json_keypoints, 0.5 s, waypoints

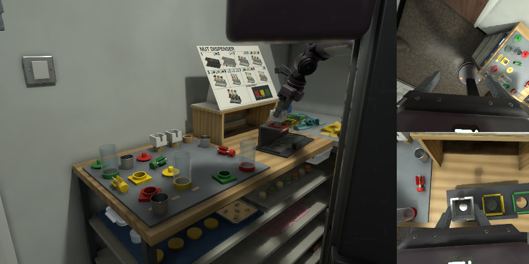R 81 -608 164, 36 -14 -92, -37 -93 0, 49. L 519 202 458, 0 0 -100, 0 -100 0, 110. Base. Camera 27 487 411, 33 -90 -30, -94 -34 -1
{"right": {"points": [37.4, -590.6, 274.1, 93.9, -575.9, 163.7, 68.1, -640.0, 163.5]}, "left": {"points": [519.6, 201.5, 577.8, 519.5, 136.6, 457.8, 519.5, 266.6, 457.9]}, "base": [0.0, 0.0, 0.000]}

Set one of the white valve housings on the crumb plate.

{"right": {"points": [38.0, -590.2, 261.6, 92.4, -580.4, 151.1, 70.2, -635.6, 151.2]}, "left": {"points": [519.5, 202.5, 577.7, 519.5, 137.5, 457.7, 519.5, 267.5, 457.7]}, "base": [0.0, 0.1, 0.000]}
